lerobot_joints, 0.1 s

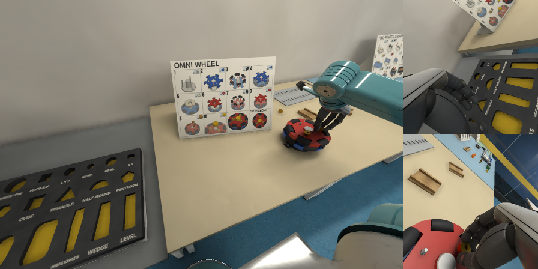R joints 130 95 -112 116 54 -115 112, 361 -582 89, -1 -4 -100, -19 -98 4, 14, tips 14 32 124, 24 62 124, 6 60 125. L joints -12 75 60 132 103 -88 0, 363 361 173, 0 0 -100, -82 58 0, 31, tips 15 -24 125, 24 -70 126, 6 -70 125. Torso joints 212. Base. Head -23 44. Camera 185 -31 419, 66 -27 -70, -38 -92 0
{"right_j1.pos": 130.3, "right_j2.pos": 95.5, "right_j3.pos": -112.0, "right_j4.pos": 116.4, "right_j5.pos": 54.2, "right_j6.pos": -115.1, "right_j7.pos": 112.3, "right_grip.pos": 14, "right_thumb_x.pos": 14.4, "right_thumb_y.pos": 32.2, "right_thumb_z.pos": 124.2, "right_index_x.pos": 24.0, "right_index_y.pos": 61.9, "right_index_z.pos": 124.5, "right_middle_x.pos": 5.8, "right_middle_y.pos": 59.9, "right_middle_z.pos": 125.1, "left_j1.pos": -11.9, "left_j2.pos": 74.5, "left_j3.pos": 59.9, "left_j4.pos": 131.5, "left_j5.pos": 103.4, "left_j6.pos": -88.2, "left_j7.pos": -0.4, "left_grip.pos": 33, "left_thumb_x.pos": 15.0, "left_thumb_y.pos": -23.7, "left_thumb_z.pos": 124.8, "left_index_x.pos": 24.3, "left_index_y.pos": -69.9, "left_index_z.pos": 125.8, "left_middle_x.pos": 6.3, "left_middle_y.pos": -70.1, "left_middle_z.pos": 125.0, "t1.pos": 212.4, "forward.pos": 0.0, "left.pos": 0.0, "turn_left.pos": 0.0, "pan.pos": -22.5, "tilt.pos": 44.3}

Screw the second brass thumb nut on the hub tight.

{"right_j1.pos": 130.0, "right_j2.pos": 94.5, "right_j3.pos": -111.9, "right_j4.pos": 115.4, "right_j5.pos": 55.1, "right_j6.pos": -116.2, "right_j7.pos": 114.5, "right_grip.pos": 0, "right_thumb_x.pos": 15.8, "right_thumb_y.pos": 40.6, "right_thumb_z.pos": 122.1, "right_index_x.pos": 22.7, "right_index_y.pos": 59.9, "right_index_z.pos": 123.8, "right_middle_x.pos": 5.6, "right_middle_y.pos": 54.9, "right_middle_z.pos": 122.6, "left_j1.pos": -11.9, "left_j2.pos": 74.5, "left_j3.pos": 59.9, "left_j4.pos": 131.5, "left_j5.pos": 103.4, "left_j6.pos": -88.2, "left_j7.pos": -0.4, "left_grip.pos": 33, "left_thumb_x.pos": 14.9, "left_thumb_y.pos": -23.8, "left_thumb_z.pos": 124.8, "left_index_x.pos": 24.3, "left_index_y.pos": -70.0, "left_index_z.pos": 125.7, "left_middle_x.pos": 6.2, "left_middle_y.pos": -69.2, "left_middle_z.pos": 124.9, "t1.pos": 212.4, "forward.pos": 0.0, "left.pos": 0.0, "turn_left.pos": 0.0, "pan.pos": -22.4, "tilt.pos": 44.3}
